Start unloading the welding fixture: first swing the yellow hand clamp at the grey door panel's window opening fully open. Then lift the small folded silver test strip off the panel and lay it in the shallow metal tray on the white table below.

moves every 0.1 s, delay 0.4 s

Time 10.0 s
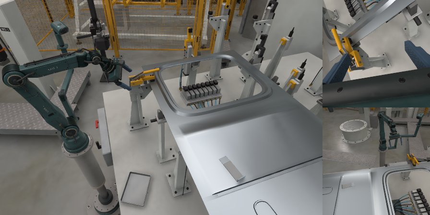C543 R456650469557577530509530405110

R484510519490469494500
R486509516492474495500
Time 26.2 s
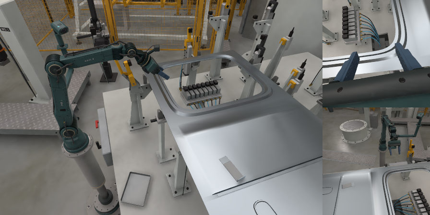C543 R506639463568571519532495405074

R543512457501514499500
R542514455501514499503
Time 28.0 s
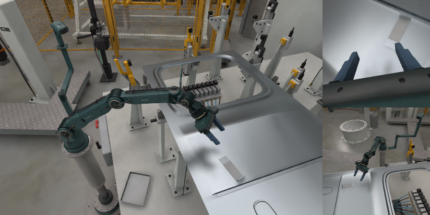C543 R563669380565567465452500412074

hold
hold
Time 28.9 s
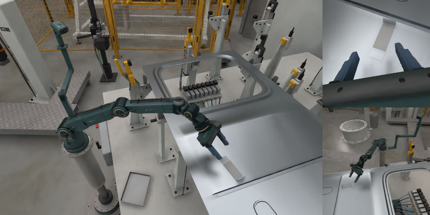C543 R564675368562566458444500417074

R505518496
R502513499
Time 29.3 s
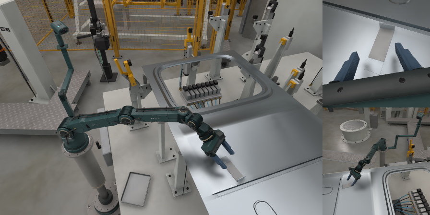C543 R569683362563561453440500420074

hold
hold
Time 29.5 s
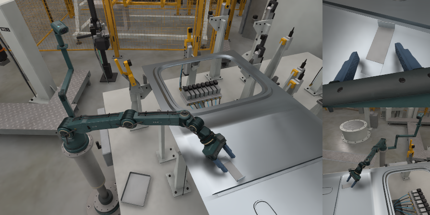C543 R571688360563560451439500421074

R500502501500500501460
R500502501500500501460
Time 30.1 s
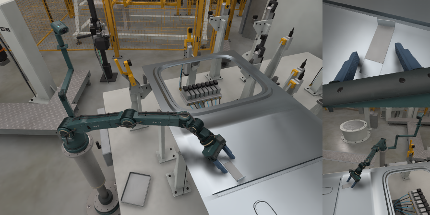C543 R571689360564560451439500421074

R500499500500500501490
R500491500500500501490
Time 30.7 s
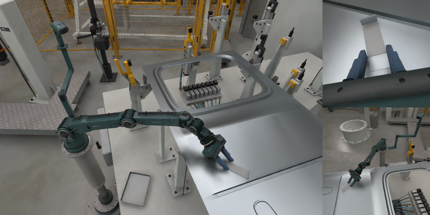C543 R571689360563560451439500420040

R484478504
R477473506
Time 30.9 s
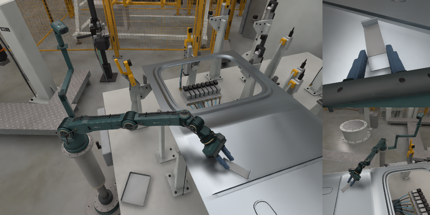C543 R570686360563561451439499421040

R472468507
R475473507
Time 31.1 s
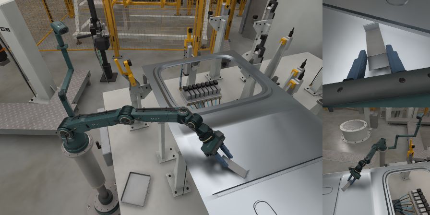C543 R568682361563560451439500420040

R483482504
R492492502
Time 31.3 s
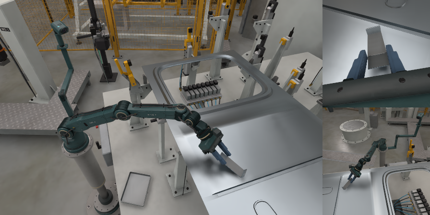C543 R565678362564560451439500420040

hold
R500499500
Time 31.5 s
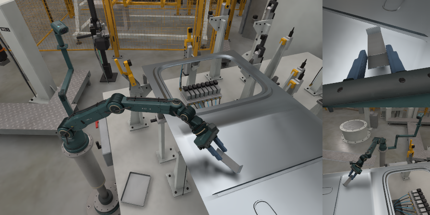C543 R560672363564560452439500420040

hold
hold
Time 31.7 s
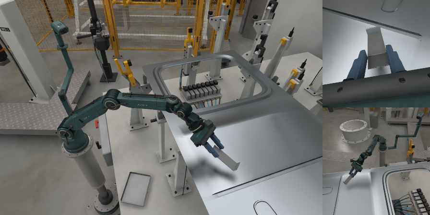C543 R557669364564560452439500420040

hold
R493499502500500501500
R483498506501500501500
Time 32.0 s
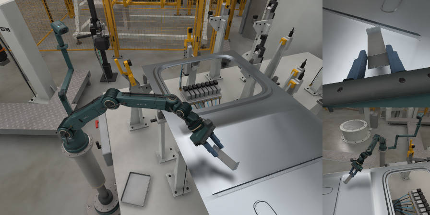C543 R556668364564560452439500420040

R469496512502500503500
R457496516503500504500
R448495519504500505500
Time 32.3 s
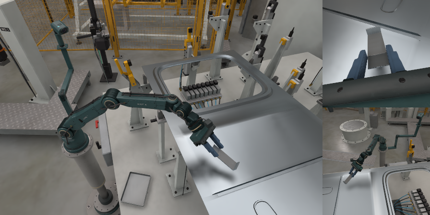C543 R556668364563560452439500420040

R444495520504500506500
R441495521505500506500
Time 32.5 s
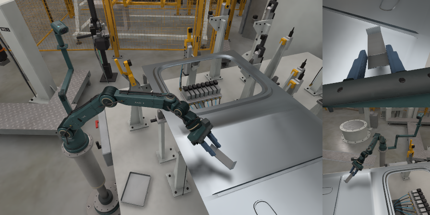C543 R553668365563561452439500420040

R441496521505501506500
R441498521504501506500
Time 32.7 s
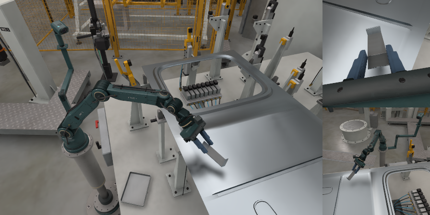C543 R544667369561564453439500420040

R442502521504501506500
R443507520504501505500
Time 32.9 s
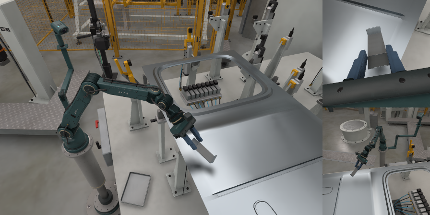C543 R533666373559568455440500420040

R443514519504502505500
R447523518503503505500
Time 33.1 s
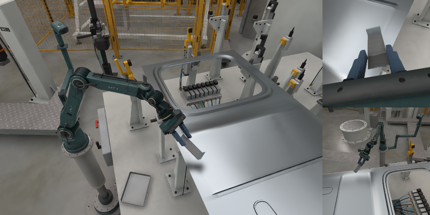C543 R521665377556571457439500421040

R449531516502504504500
R455538514501505503500
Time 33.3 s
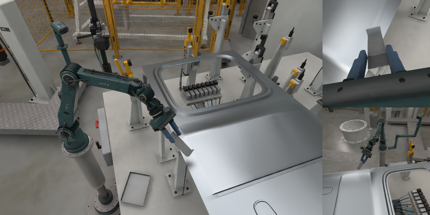C543 R510666381553574459439500421040

R460543512501505502500
R466549510501505501500
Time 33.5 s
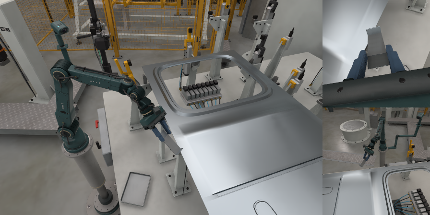C543 R500669385551577460438500422040

R470552507500506500500
R475555506500506500500
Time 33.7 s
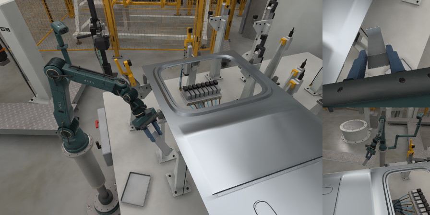C543 R490675388548578460436500423040

R478556505499506500500
R480557505499506499500
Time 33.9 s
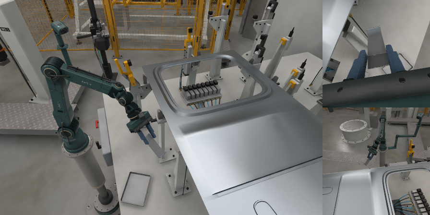C543 R483684391545579458433499426040

R480557504499506499500
R481557504499505499500
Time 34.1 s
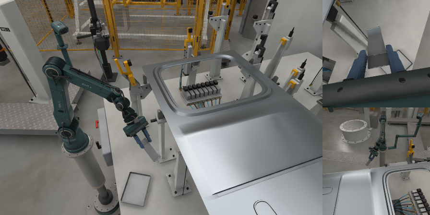C543 R477694392544579457430499429040

R481557504499505499500
R481557504499506499500
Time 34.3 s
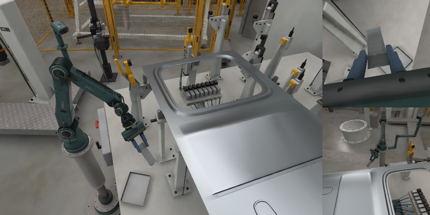C543 R473705393542578454427499431040

R480557504499506499500
R480557504499506499500
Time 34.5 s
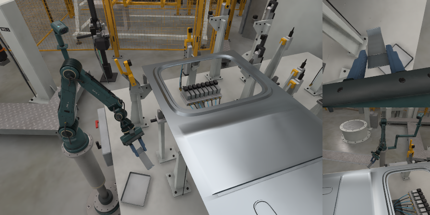C543 R469716394541578452425500434040

R480557504499506499500
R481557504499506499500
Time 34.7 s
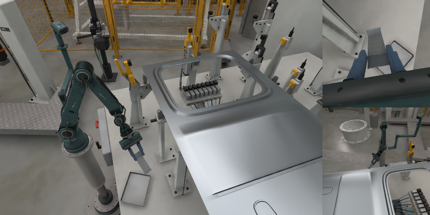C543 R466727395540577450422500437040

R481557504499506499500
R482554504499506499500
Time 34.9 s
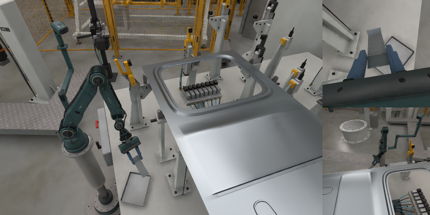C543 R462739395538576448420500440040

R483550504499505499500
R487538503499504499500
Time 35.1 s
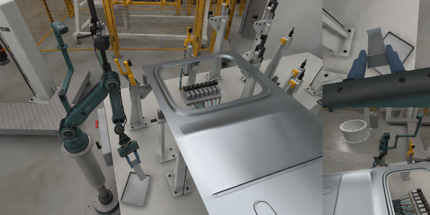C543 R458750396537576446418500443040

R491526502499503500500
R495513502
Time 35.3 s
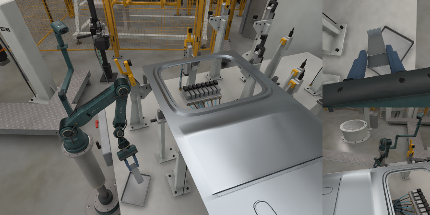C543 R455761397535575444415500447040

R498505501
hold
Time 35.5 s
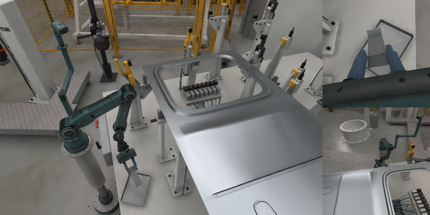C543 R451770397534574442414500449040

hold
hold
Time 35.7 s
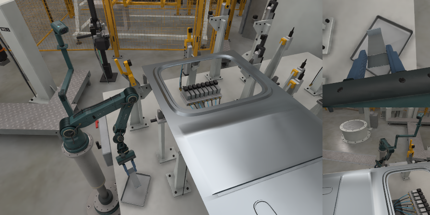C543 R450775398533574441413500451040

hold
R500499499
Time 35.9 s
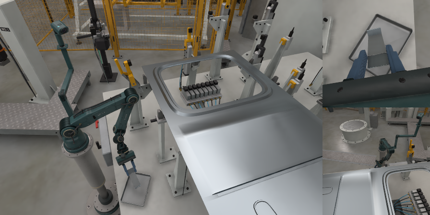C543 R450775398532574441413500451040

hold
R500499500
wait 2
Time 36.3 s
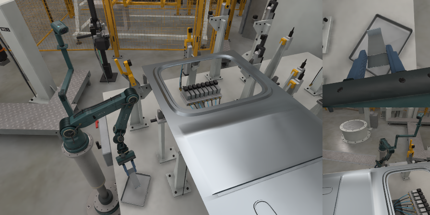C543 R450775398532574441413500451040

R502503497498501499500
R504507493495503497500
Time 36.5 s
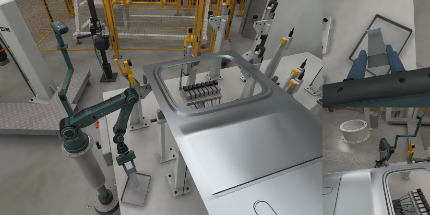C543 R450775398532574441413500451040

R506515488491506495500
R508522485488508494500
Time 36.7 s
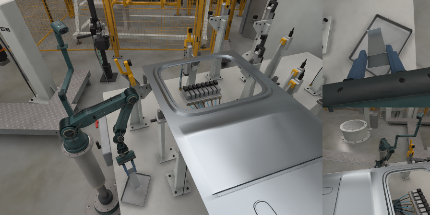C543 R450775398532574441413500451040

R508530486489508495500
R505535491492506496500
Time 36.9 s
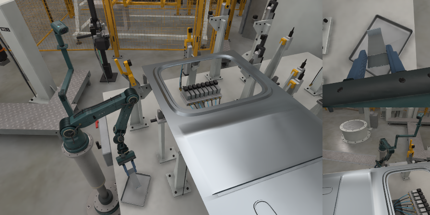C543 R450776397532573440412499452040

R502532497
R499526502
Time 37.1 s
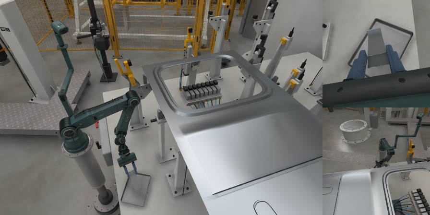C543 R451779395532568434410499456040

R498521505
R498520506
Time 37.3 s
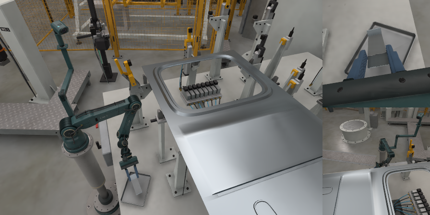C543 R453785392530562428408499461040

R498519505
R499518503
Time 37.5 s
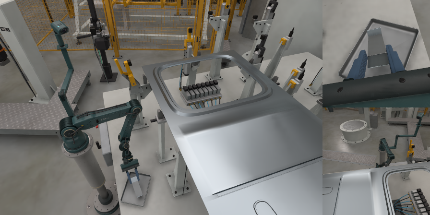C543 R453791391530560426407500462040

R499515502
R499512501
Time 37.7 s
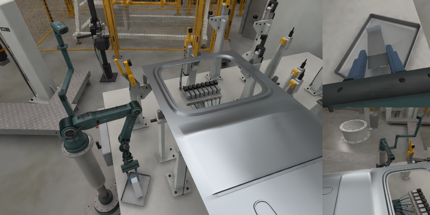C543 R453795392530560426407499462040

R500507501
R500503500
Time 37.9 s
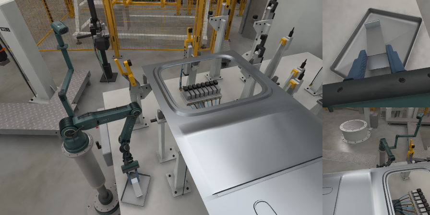C543 R452799393530560426407499462040

hold
hold
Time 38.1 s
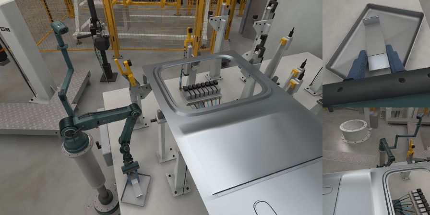C543 R452802394530560426407500462040

R500500500501500500518
R500499500
